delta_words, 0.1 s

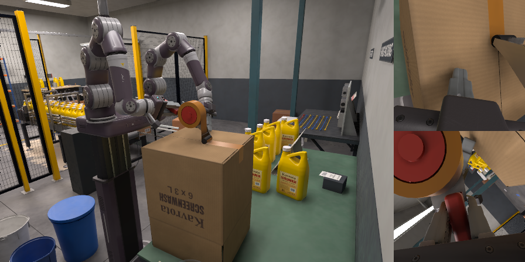R -98 192 982, 74 20 64, -45 85 26, 28. L 42 300 1027, 5 78 -62, -67 -44 -60, 0. Base. Camera 806, -1 29 96, 100 3 0

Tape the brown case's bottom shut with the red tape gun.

R right 1 down 1 tipaway 1 tipleft 2 close 28 L right 16 down 4 near 10 tipaway 0 B485500500
